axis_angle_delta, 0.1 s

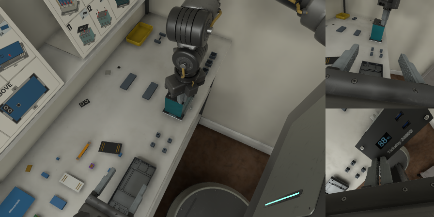R 402 -174 966, 1 -1 -100, -46 -89 0, 5. L 381 135 983, 12 -98 -14, -99 -12 0, 84. Base. Camera 239 205 1585, 27 -43 -86, -83 -56 2

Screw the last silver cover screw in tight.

right position: 0.0 0.0 0.0; rotation: 0.00 0.00 -1.00 3.5; gripper: 0.0
left position: 0.0 0.0 0.0
base: 0.0 0.0 0.0
